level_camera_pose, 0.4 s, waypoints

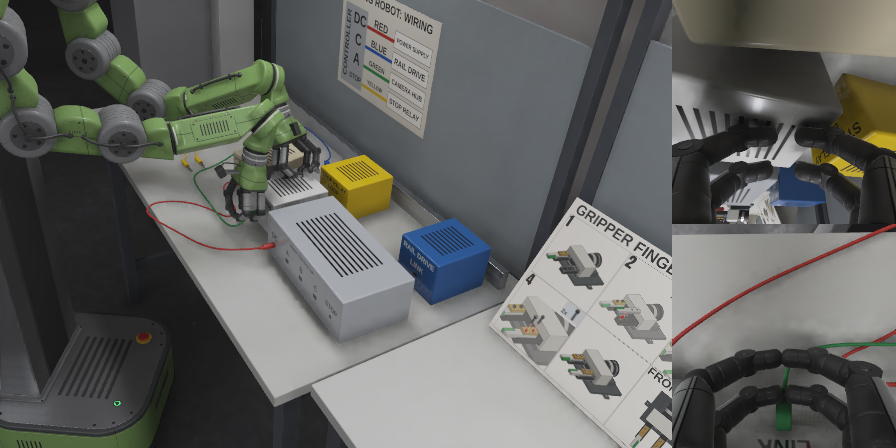R -168 884 1260, -20 97 -15, -55 2 84, 0, tips 18 -8 130, 18 5 130, -18 8 130, -18 -9 130. L -27 820 1360, 40 85 -34, 68 -2 73, 13, tips 18 16 127, 18 -13 126, -18 -17 130, -18 17 130. Base. Camera 1726, 4 57 82, 100 -7 0
R458721565480597485445502584000t500500500i500500500m500500500r500500500 L493705590540585466568498573013t500500500i500500500m500500500r500500500 B500500500

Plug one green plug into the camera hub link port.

R458721565480597485445501584012t500491501i500510500m500507500r500495500 L492710590538585464568501573019t500502504i500497505r500499500
